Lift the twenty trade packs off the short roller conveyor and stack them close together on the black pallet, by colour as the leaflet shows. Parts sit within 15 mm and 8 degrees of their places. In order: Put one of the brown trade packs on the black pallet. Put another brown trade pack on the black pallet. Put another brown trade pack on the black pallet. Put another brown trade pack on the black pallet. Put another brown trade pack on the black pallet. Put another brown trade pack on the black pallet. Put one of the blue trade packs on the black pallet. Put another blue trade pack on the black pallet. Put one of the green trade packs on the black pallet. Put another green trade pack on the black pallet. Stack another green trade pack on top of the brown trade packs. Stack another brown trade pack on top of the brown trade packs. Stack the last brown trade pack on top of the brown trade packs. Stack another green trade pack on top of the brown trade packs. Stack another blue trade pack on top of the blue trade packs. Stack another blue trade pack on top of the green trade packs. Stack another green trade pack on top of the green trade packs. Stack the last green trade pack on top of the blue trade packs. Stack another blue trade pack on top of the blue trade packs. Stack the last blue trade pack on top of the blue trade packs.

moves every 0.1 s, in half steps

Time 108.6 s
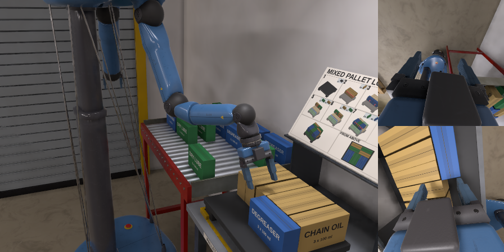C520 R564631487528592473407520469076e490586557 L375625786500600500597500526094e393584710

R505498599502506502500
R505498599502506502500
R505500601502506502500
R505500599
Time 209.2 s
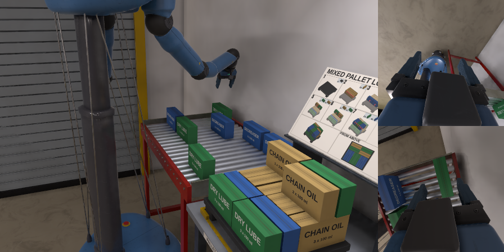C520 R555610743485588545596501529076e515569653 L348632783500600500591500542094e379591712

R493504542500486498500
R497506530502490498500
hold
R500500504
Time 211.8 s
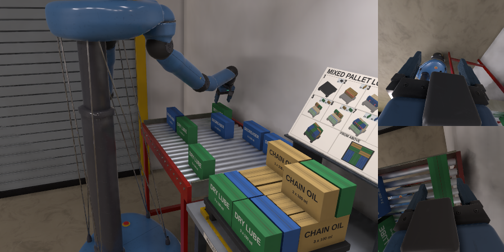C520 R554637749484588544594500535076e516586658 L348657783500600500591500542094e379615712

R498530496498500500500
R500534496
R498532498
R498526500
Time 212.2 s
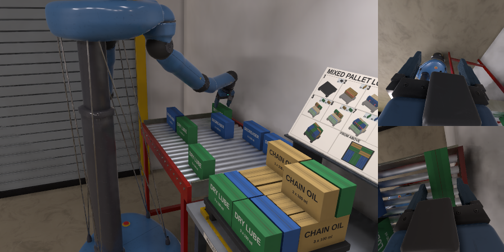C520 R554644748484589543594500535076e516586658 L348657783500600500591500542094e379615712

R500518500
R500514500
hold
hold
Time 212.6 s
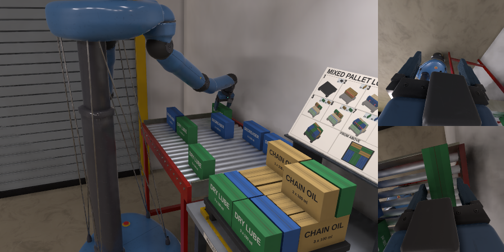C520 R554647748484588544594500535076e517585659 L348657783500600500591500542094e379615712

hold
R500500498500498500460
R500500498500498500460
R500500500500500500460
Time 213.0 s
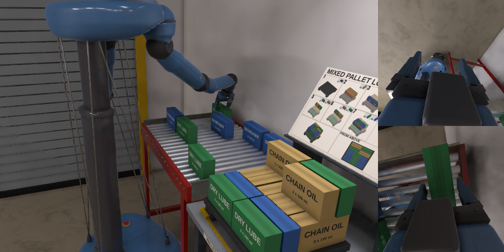C520 R554647748483588543593500536076e517585659 L348657783500600500591500542094e379615712

hold
R500500500500500500460
R498500498500500500490
R500500498500500500490
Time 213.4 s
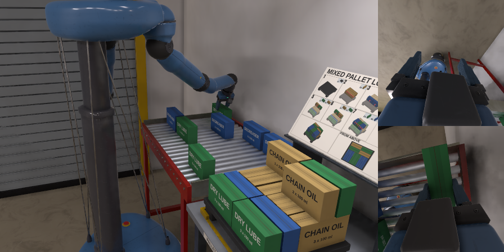C520 R554647748484588544593500536055e517585659 L348657783500600500591500542094e379615712

R500500500500500500490
hold
hold
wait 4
R500496500 L500496500
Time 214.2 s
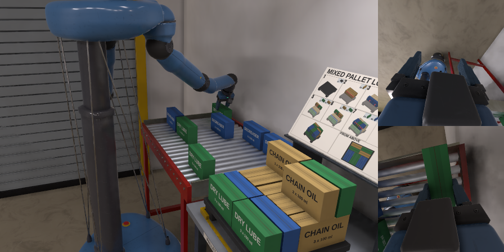C520 R554647748483588544593500536055e517585659 L348657783500600500591500542094e379615712

R500484500e498488498 L500484500e500486500
R500466500e500470500 L500468500e500468500
R500450500e500460500 L498454498e500458500
R498440498e498462498 L498446498e500458502
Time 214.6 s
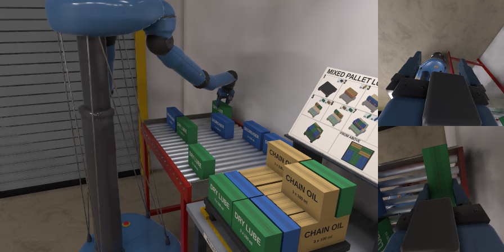C520 R554641748483589543593500536055e517580659 L348650783500600500591500542094e379610712

R498446498e498464498 L498452498e500458502
R500456498e500460498 L500462498e500460500
R500460500e500460500 L500464500e500460500
R500458500e500460500 L500460500e500460500
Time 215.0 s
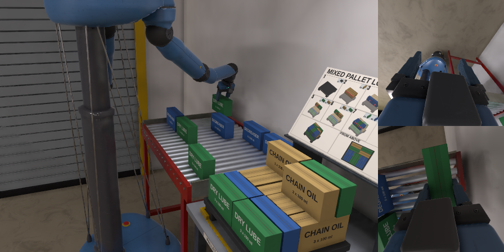C520 R554631748484589543593500536055e516571658 L348640783500600500591500542094e379601712

R500456500e500460500 L498458500e500460500
R500458498e500460500 L498462498e500460500
R500466498e500460500 L498470498e500462498
R500480498e500468500 L500482498e502472496
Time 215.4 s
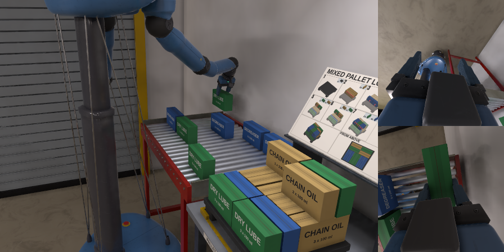C520 R554623748484589543593500536055e516562658 L348632783500600500591500542094e379592712

R500492500
hold
hold
hold
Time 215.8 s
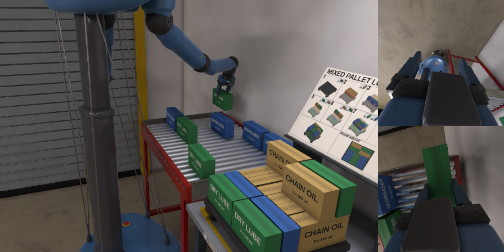C520 R554622748483589543593500536055e517560659 L348632783500600500591500542094e380591711

R498494498
R499490494500502500500
R501486488500504500500
R507484477502510500500
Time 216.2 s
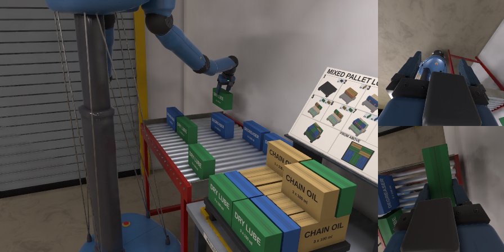C520 R554621747484589544594500534055e516562657 L348632783500600500591500542094e380590712

R510484465500514502500
R513486453500518502500
R519488444500524502500
R520492432500528502500
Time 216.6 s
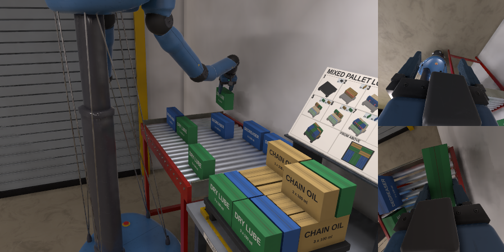C520 R558619737490589545598501520055e513573649 L348632783500600500591500542094e380590712

R523492424500532502500
R524494416500536502500
R524494412500536502500
R522494410500536502500
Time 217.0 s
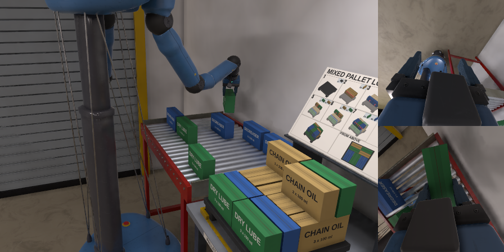C520 R563617719501589546600502494055e508583636 L348632783500600500591500542094e380590712

R520494410500536502500
R518492410500536502500
R517490407500538502500
R515490407500538502500
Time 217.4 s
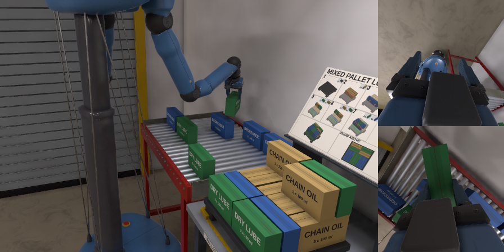C520 R567616699512589544594504466055e503591624 L348632783500600500591500542094e379590712

R513492407500536502500
R511492405500536502500
R507492402500538502500
R505490402500538502500
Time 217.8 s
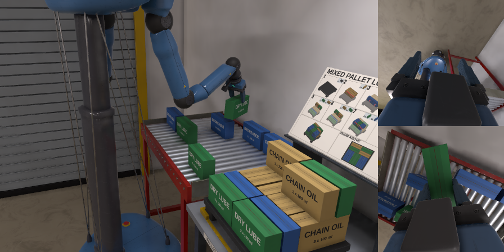C520 R570614678523589539580505441055e496595614 L348632783500600500591500542094e379590712

R503490400498538502500
R500490397498538502500
R498490395500536502500
R496488393500536502500
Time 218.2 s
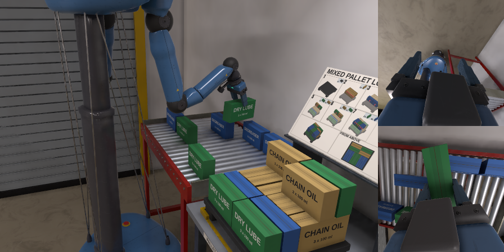C520 R570612655532590531560506420055e489598606 L348632783500600500591500542094e380590712

R492488392498538502500
R486488394498538502500
R482488393498536502500
R480488393498536502500
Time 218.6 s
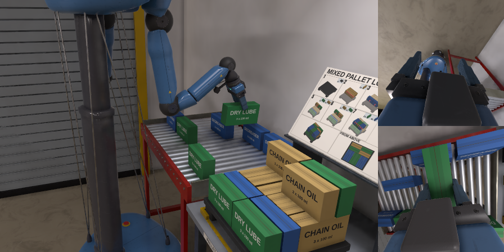C520 R568610632538590520536506407055e481600601 L348632783500600500591500542094e380590712

R476488393498536502500
R476488393498536502500
R476488395500536504500
R476488395500536502500
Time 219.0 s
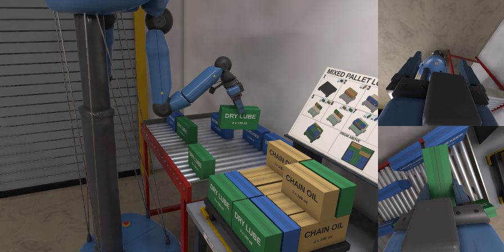C520 R562607608540591509509506401055e474600598 L348632783500600500591500542094e379590712

R476490393500536502500
R478490393500536502500
R480490393500538502500
R482490393500538500500
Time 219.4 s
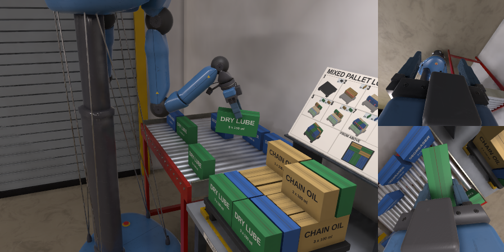C520 R558605585540592498481507402055e472600598 L348632783500600500591500542094e379590712

R482490397500538500500
R483492399500538498500
R485494402502538498500
R487496406502536498500
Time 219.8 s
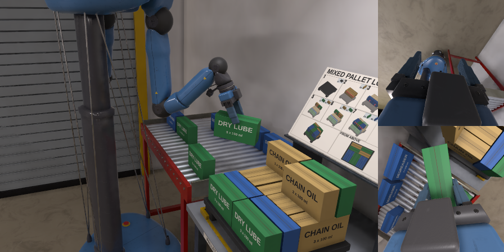C520 R554604563539592489454508412055e475600597 L348632783500600500591500542094e380590712

R490498408500536496500
R496502413501538494500
R499502417503538492500
R501504422501536492500
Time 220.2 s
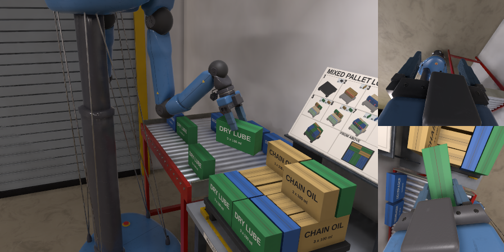C520 R553605544538590479431512428055e479600593 L348632783500600500591500542094e379590712

R505504424501534492500
R506504426501534492500
R510504429499532492500
R516506433499530494500
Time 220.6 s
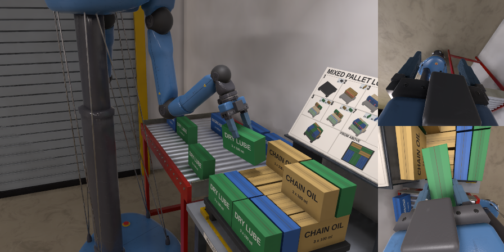C520 R554606528537588470416517448055e483599589 L348632783500600500591500542094e380590712

R523508436499526494500
R533510443499520494500
R541512454498516496500
R548512467
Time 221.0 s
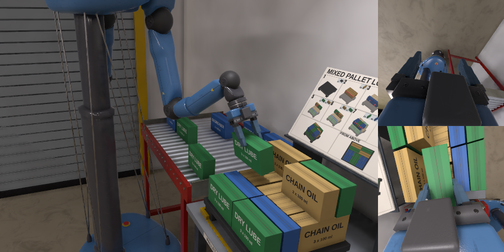C520 R561609515534587464409520463055e489597583 L348631783500600500591500542094e380590712

R553514480
R548514485
R542516489
R531520491
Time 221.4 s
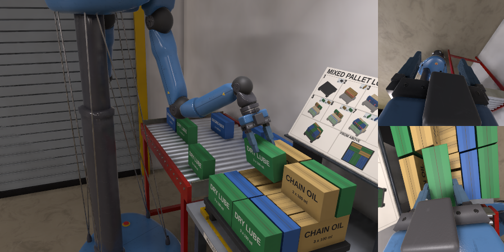C520 R571613512534587463409520464055e495595579 L348631783500600500591500542094e380590712

R521524494
R515522496
R508518499
R504514500
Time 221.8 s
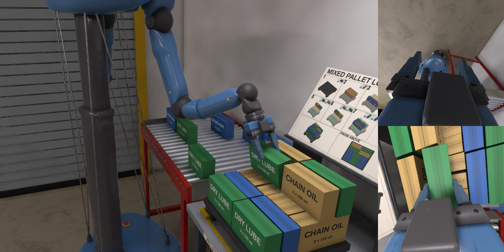C520 R575618511534587463409520464055e496595579 L348631783500600500591500542094e380590712

R502508502
R500508500
hold
hold
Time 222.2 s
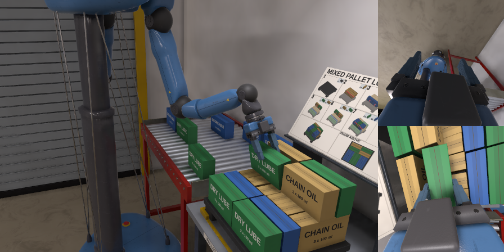C520 R575619511534586463409520464055e496595579 L348632783500600500591500542094e379590712

R502510500500500500514
R502510500500500500506
hold
hold
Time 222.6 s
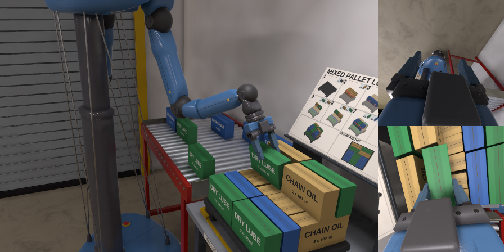C520 R575619511534586463409520464055e496595579 L348632783500600500591500542094e380590712

hold
hold
hold
R496498498
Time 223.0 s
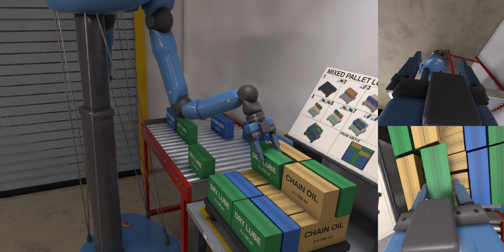C520 R576619511535586463409521463061e496595579 L348632783500600500591500542094e380590712

R496494498
R498488500
R500482500
R500476500
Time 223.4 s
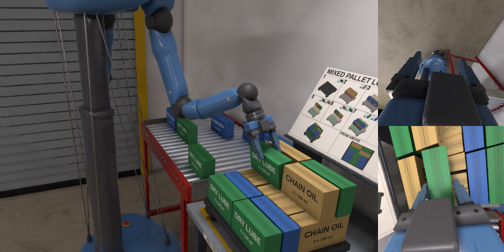C520 R575617510534587463409520464061e496595579 L348631783500600500591500542094e380590712

R498472500
R498468500
R498466500
R500470500
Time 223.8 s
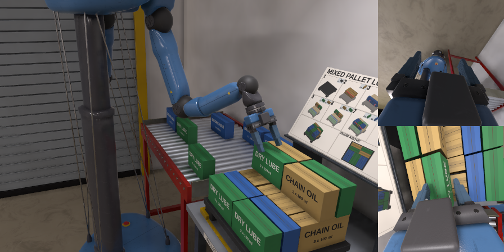C520 R575611511534586463409520463061e498594577 L348632783500600500591500542094e380590712

R502476500
R500486500 L500500500
hold
R500500500
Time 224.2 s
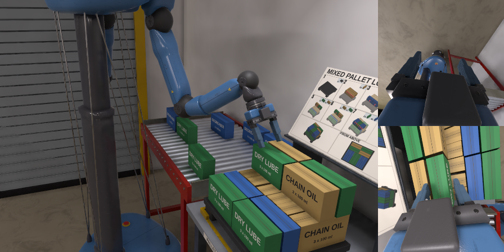C520 R575607511534587463409520464061e499593576 L348632783500600500591500542094e379590712

hold
hold
B492497498
B479492494
B466488491
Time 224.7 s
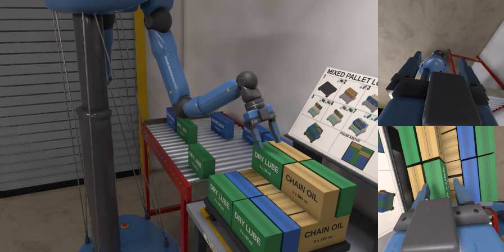C520 R572607505533586462409520464061e497593572 L348633780500600499591501541094e378590708

R494502485 B459486489
B457485489
B463487491
B475491494
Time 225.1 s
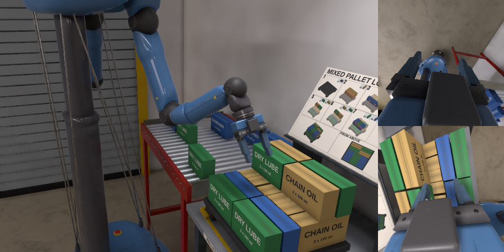C520 R558607480533587463408521468061e487593552 L343630762500600501592500539094e373590692

B490497497
hold
hold
hold
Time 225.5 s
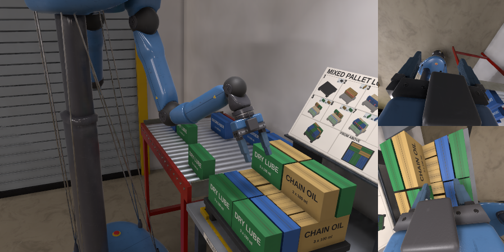C520 R559607482532586461408520467061e486593550 L344632764500600499592501538094e372590690

hold
hold
hold
hold
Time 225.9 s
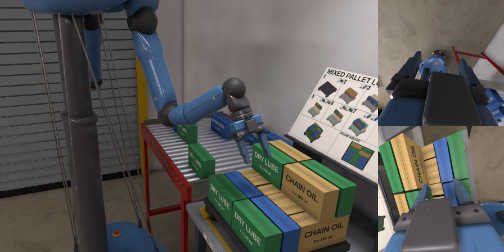C520 R558607480533587462408521468061e486593550 L343631762500600500592500538094e372590690

R503498506500500500500
hold
R500498502500500500515
R500498504500494500500
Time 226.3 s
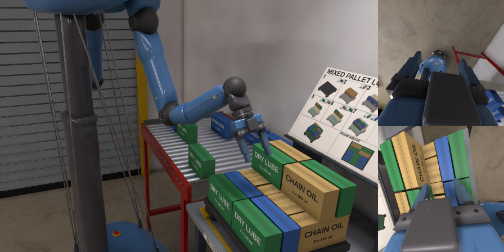C520 R558607482533587462408520467061e486593550 L344632763500600500592500538094e372590690

R501498510500488502500
R505498523500484502500
R508498535500478502500
R509498543498472502500
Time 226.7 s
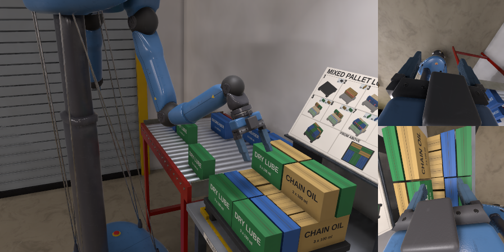C520 R560606487537587467413519454076e485594551 L344632763500600500592500538094e372590690

R511496548498468502500
R512496552498466504500
R512500554500464504500
R514500558500464502500
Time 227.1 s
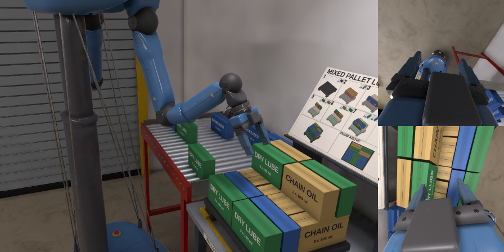C520 R562606499542587476428516432076e483595555 L344632763500600500592500538094e372590690

R513500560498464502500
R515502566498462504500
R516500570498462502500
R518500573498464502500
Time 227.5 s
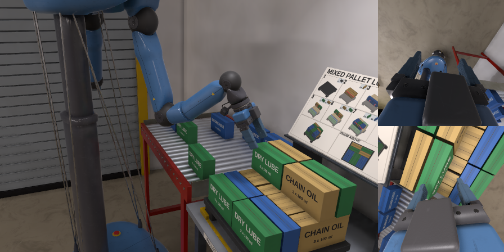C520 R565606514546588487450513414076e481596558 L344632763500600500592500538094e372590690

R516502574498464502500
R516502574498464500500
R517500576500464500500
R517500580500464502500
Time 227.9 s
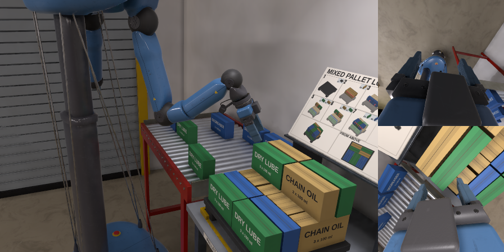C520 R569606531548588499476512404076e480597562 L344632763500600500592500538094e372590690

R517502582498464502500
R519504583498464500500
R520504585498462500500
R520502587498462500500
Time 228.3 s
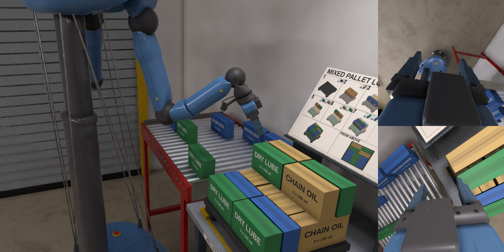C520 R573607550546588510504509400076e481597565 L344632763500600500592500538094e372590690

R520502587498464500500
R520504587500464500500
R520504587500464500500
R519502585498464500500
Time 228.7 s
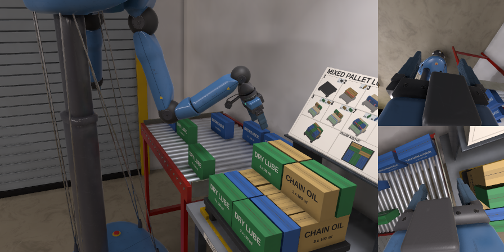C520 R577608567542588520528508404076e484597568 L344632763500600500592500538094e372590690

R518502587498462498500
R516502586500462498500
R516500586500464500500
R517500584498464500500
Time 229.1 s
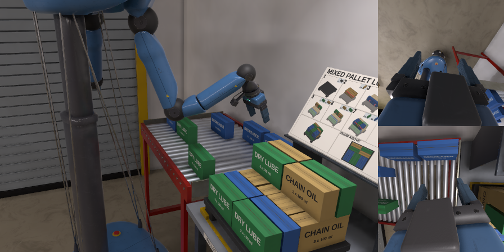C520 R581609589535589531557506418076e489595572 L344632763500600500592500538094e372590690

R515502582498464498500
R515502582500464498500
R515500580500464500500
R513500578498464500500
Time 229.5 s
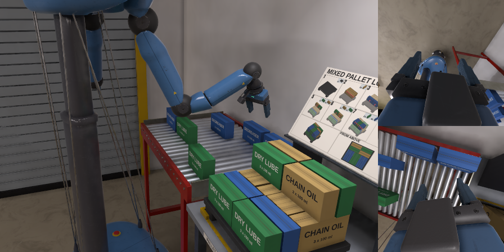C520 R584609607526589538577505437076e496592576 L344632763500600500592500538094e372590690

R513500576498464498500
R514498574500464498500
R516496572500464498500
R514498570498462498500
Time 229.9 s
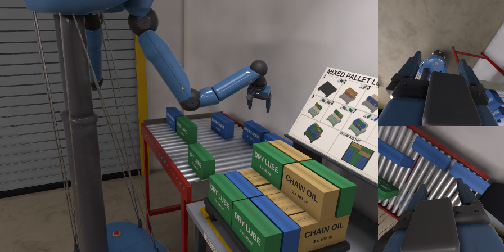C520 R587609624515589543592503461076e504587582 L344632763500600500592500538094e372590690

R513498566498464498500
R511496564498464500500
R509494561498464500500
R508494557498464498500
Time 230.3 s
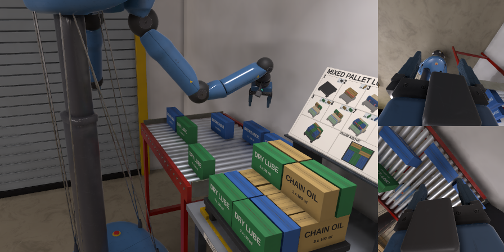C520 R589608638503590544599502488076e513581589 L344632763500600500592500538094e372590690

R508494555500464498500
R508494555500464498500
R508496553498466498500
R507496547498468498500
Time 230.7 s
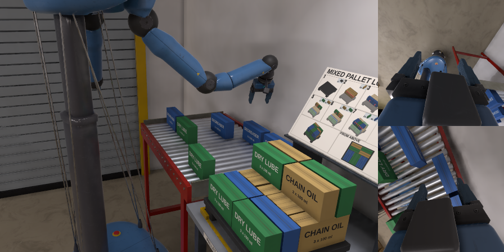C520 R591608650492590543599501516076e521572596 L344632763500600500592500538094e372590690

R505494541500472498500
R506494535500476498500
R505496529498480498500
R503500523498486498500
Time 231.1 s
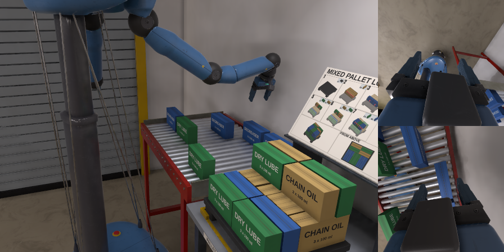C520 R592607658486591540594500533076e527563602 L344632763500600500592500538094e372590690

R502504514500492500500
R501502506500496500500
hold
hold
hold
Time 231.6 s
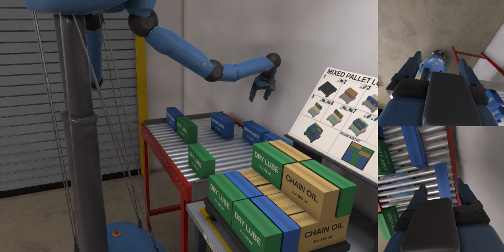C520 R592607659485591540594500535076e528560603 L344632763500600500592500538094e372590690

hold
hold
hold
R500500498
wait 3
R500502500 L500502500
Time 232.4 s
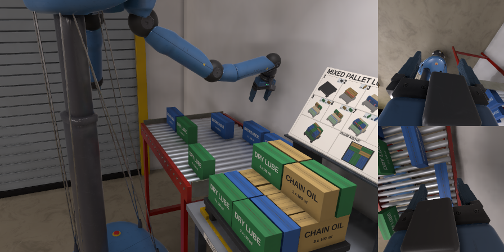C520 R592607659485591540594500535076e528561603 L344632763500600500592500538094e372590690

R500512500e500514500 L500514500e500514500
R500528500e500532500 L500528500e500530500
R500542500e500542500 L500540500e500542500
R500550500e500544500 L500550500e500544498
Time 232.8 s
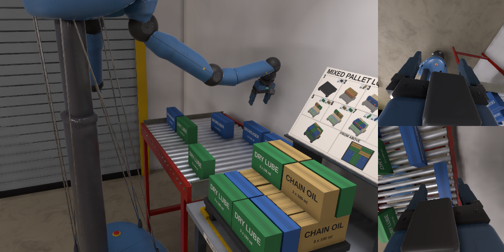C520 R592614659485591540594500535076e528566603 L344638763500600500592500538094e372596690

R500550500e500544498 L500552500e500542498
R500544500e500542500 L500544500e500542498
R500540500e500542500 L500540500e500542500
R500540500e500542500 L500542498e500542500
